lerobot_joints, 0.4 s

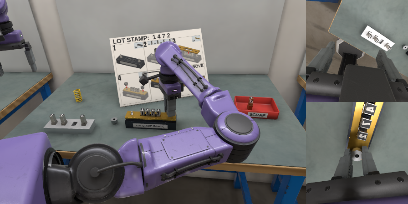R joints 133 93 61 105 -40 -132 149, 408 -496 68, -1 1 -100, 100 3 -1, 24. L joints 138 -14 33 40 29 -120 73, 556 -6 249, 0 0 -100, 0 -100 0, 94. Torso joints 631. Camera -242 -290 519, 84 -19 -52, -25 -97 -5
{"right_j1.pos": 133.4, "right_j2.pos": 93.3, "right_j3.pos": 60.9, "right_j4.pos": 104.7, "right_j5.pos": -39.6, "right_j6.pos": -132.2, "right_j7.pos": 149.3, "right_grip.pos": 25, "left_j1.pos": 138.0, "left_j2.pos": -13.9, "left_j3.pos": 32.7, "left_j4.pos": 40.0, "left_j5.pos": 28.9, "left_j6.pos": -120.4, "left_j7.pos": 72.7, "left_grip.pos": 100, "t1.pos": 630.7}

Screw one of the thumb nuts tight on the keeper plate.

{"right_j1.pos": 133.4, "right_j2.pos": 93.3, "right_j3.pos": 60.9, "right_j4.pos": 104.7, "right_j5.pos": -39.6, "right_j6.pos": -132.2, "right_j7.pos": 149.4, "right_grip.pos": 40, "left_j1.pos": 138.0, "left_j2.pos": -13.9, "left_j3.pos": 32.7, "left_j4.pos": 40.0, "left_j5.pos": 28.9, "left_j6.pos": -120.4, "left_j7.pos": 72.7, "left_grip.pos": 100, "t1.pos": 630.7}
